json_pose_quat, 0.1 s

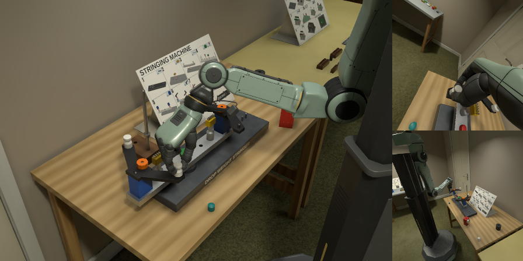R 106 475 197, -3 2 -100, -46 89 4, 3, tips 20 41 148, 21 72 149, 8 54 75, -14 51 67. Base. Camera -672 580 895, 79 -16 -59, -19 -98 1
{"arm": {"position": [0.106, 0.475, 0.197], "rotation": [0.014, 0.235, -0.972, -0.016], "gripper": 0.003, "thumb": [0.020, 0.041, 0.148], "index": [0.021, 0.072, 0.149], "middle": [0.008, 0.054, 0.075], "ring": [-0.014, 0.051, 0.067]}, "base": [0.000, 0.000, 0.000]}

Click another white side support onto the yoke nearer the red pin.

{"arm": {"position": [0.106, 0.475, 0.195], "gripper": 0.000, "thumb": [0.023, 0.064, 0.140], "index": [0.025, 0.050, 0.141], "ring": [-0.014, 0.051, 0.068]}, "base": [0.000, 0.000, 0.001]}
